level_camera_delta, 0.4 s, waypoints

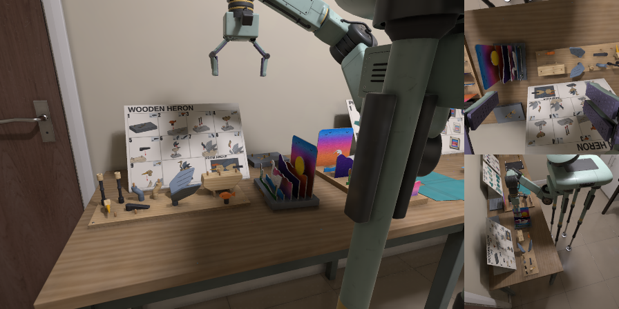R 20 -1 690, -1 100 0, -99 -1 -17, 119. Base. Camera 364, 0 31 95, 100 -1 0

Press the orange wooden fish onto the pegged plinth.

R491575480498542504448 B500500500
